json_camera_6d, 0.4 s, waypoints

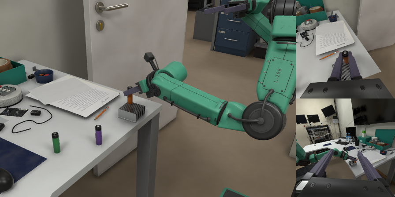R 239 -304 1035, -81 31 -50, -57 -20 80, 80. L -64 -23 1047, -60 20 78, 72 -30 63, 17. Camera 550, 4 -88 -47
{"right": {"position": [0.239, -0.304, 1.035], "rotation": [-0.145, -0.930, -0.338, -0.571, -0.200, 0.796], "gripper": 0.080}, "left": {"position": [-0.064, -0.023, 1.047], "rotation": [-0.358, -0.933, -0.037, 0.718, -0.300, 0.628], "gripper": 0.017}}

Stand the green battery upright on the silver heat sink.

{"right": {"position": [0.238, -0.304, 1.034], "rotation": [-0.145, -0.930, -0.339, -0.571, -0.201, 0.796], "gripper": 0.080}, "left": {"position": [-0.062, -0.023, 1.043], "rotation": [-0.355, -0.934, -0.039, 0.713, -0.298, 0.635], "gripper": 0.036}}
